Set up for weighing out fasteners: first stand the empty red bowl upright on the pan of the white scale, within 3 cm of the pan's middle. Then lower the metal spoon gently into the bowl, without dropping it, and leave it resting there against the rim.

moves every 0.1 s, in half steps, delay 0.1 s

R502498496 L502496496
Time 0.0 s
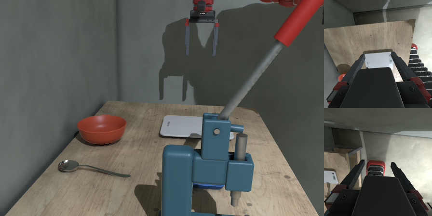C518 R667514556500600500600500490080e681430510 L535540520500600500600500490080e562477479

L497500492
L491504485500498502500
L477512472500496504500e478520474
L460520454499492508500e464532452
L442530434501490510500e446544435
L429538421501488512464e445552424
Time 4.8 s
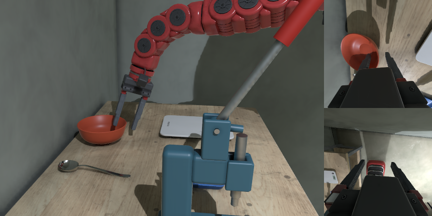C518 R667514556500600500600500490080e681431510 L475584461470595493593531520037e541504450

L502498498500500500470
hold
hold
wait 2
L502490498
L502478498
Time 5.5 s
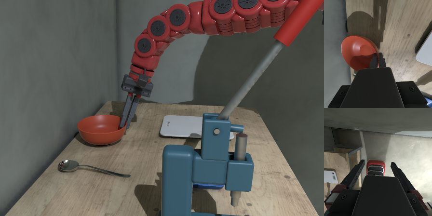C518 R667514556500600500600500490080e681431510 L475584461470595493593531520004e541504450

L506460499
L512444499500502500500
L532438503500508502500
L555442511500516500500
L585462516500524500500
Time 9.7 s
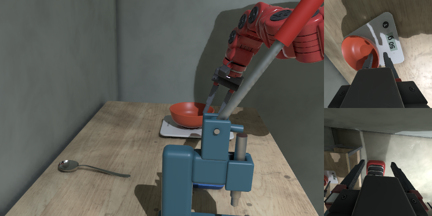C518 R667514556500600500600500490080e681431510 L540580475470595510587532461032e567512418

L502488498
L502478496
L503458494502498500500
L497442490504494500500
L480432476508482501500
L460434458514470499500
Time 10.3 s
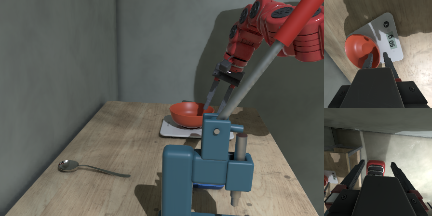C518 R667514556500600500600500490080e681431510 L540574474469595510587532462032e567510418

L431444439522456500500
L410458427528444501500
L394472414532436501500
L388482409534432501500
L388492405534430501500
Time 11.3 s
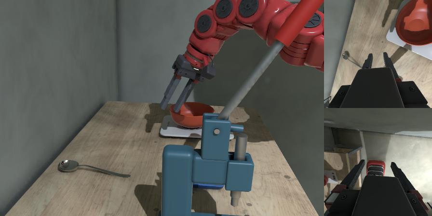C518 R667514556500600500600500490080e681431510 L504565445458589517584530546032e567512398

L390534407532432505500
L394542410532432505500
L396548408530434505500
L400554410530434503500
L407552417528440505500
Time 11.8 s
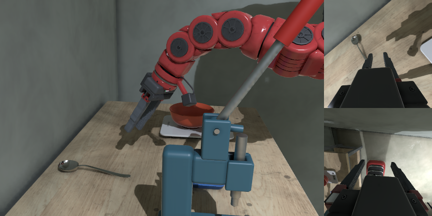C518 R667514556500600500600500490080e681431510 L482573427450585516553515584032e562518396

L420550428524446504500
L441536446518458504500
L460524460510472503500
L478510478506484503500
hold
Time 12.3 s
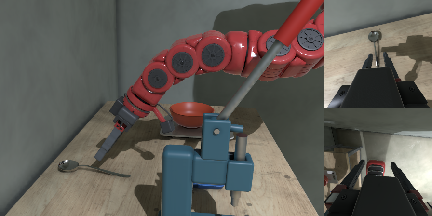C518 R667514556500600500600500490080e681431510 L467582413445583512521500598032e554521399

hold
hold
hold
hold
L496504500
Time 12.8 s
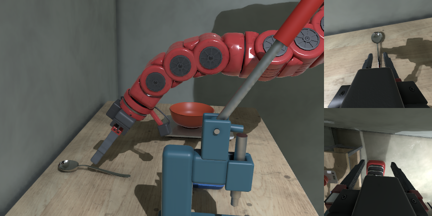C518 R667514556500600500600500490080e682431510 L465583412444582510518500598032e553521400

L492512501
L482524502
L476534502498498500500
L474536502
L476528504
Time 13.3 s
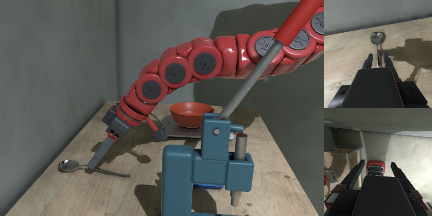C518 R667514556500600500600500490080e681431510 L463587413444582511518499598032e550521402

L486522503
L492514501
hold
hold
L500498498
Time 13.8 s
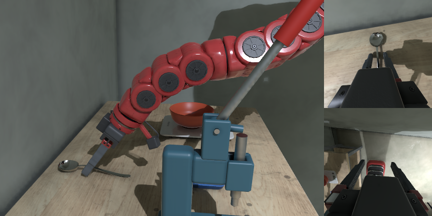C518 R667514556500600500600500490080e682431510 L459592414444582510517500598032e546521407

L500498498500500500468
hold
hold
hold
hold
hold
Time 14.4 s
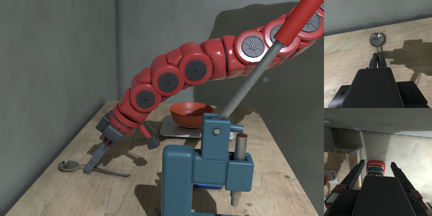C518 R667514556500600500600500490080e682431510 L459592414444582509517501598005e545521407

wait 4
L502498496
hold
hold
L500490496
L502478498
L506460503500504500500
L513442511498508500500
L532436527496518496500
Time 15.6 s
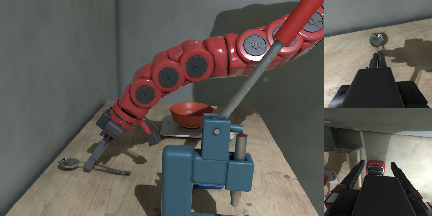C518 R667514556500600500600500490080e681431510 L459588413444582509518501598005e546520406

L554438545493528491500
L576448563489542489500
L591456579487552487500
L604466590486558483500
L608466595484560482500
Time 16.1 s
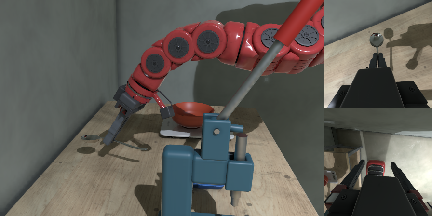C518 R667514556500600500600500490080e682431510 L472577424451586515540506591005e553518401

L608466593484560480500
L610468591482560480500
L610468589484562480500
L610466591484562482500
L610466589484562482500
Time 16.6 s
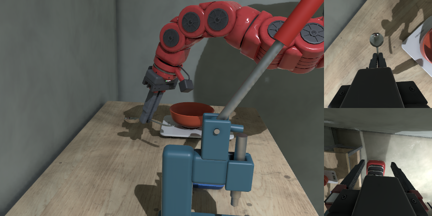C518 R667514556500600500600500490080e681431510 L493571443469593520574510567005e557515403

L608464589482560482500e480462542
L608464589482560480500e470446541
L606464588482560480500e464434545
L601474580484556482500e467440549
L592486571485550485500e475452554
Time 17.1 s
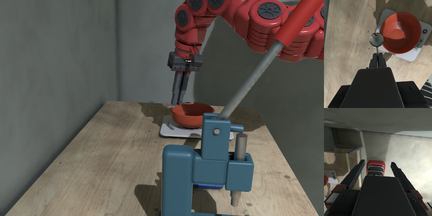C518 R667514556500600500600500490080e681431510 L514565461488598517595506530005e554508410

L571510553489538489500e489478547
L551532537493526491500
L528550519496514496500
L513558509
L504550500
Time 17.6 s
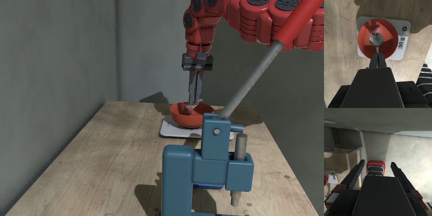C518 R667514556500600500600500490080e681431510 L526569470499599512600500508005e552504419

L502536498
hold
hold
hold
L500498496
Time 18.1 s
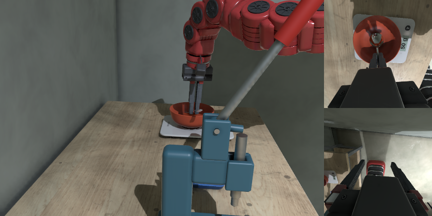C518 R667514556500600500600500490080e681431510 L526576471498599512600501508005e553507420

hold
hold
L502500498
L502504498
L502508500498500500500
L502510500
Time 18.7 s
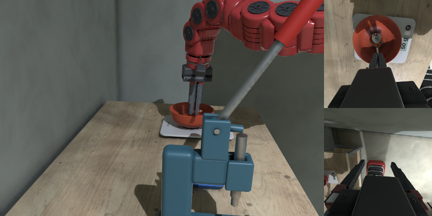C518 R667514556500600500600500490080e681431510 L526576471499599512600501508005e553508420

L502510500
L502510498
L502508498
L500506498
hold
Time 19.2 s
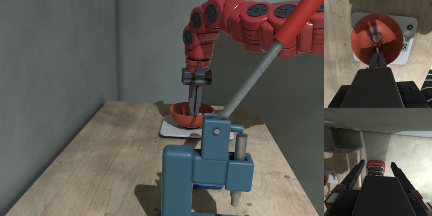C518 R667514556500600500600500490080e681431510 L526579471499599511600500508005e554509421

hold
hold
hold
L502498498500500500519
hold
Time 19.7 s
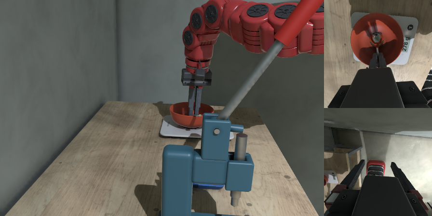C518 R667514556500600500600500490080e681431510 L526579471499599511600500508005e554509421

hold
hold
hold
hold
L502494498
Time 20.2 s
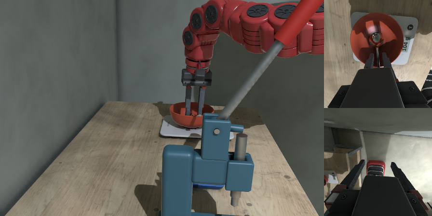C518 R667514556500600500600500490080e681431510 L526579471499599511600500508024e554509421

L502488498
L502472498
L500450496
L501426494500500500536
L503402492
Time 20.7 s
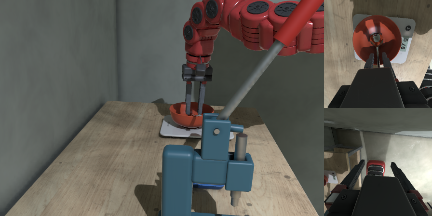C518 R667514556500600500600500490080e681431510 L526575471499599511600501508024e553508421

L501388494
L501384494e468434495
L498400496e468436499
L501424494e474446500
L500450496e484466500
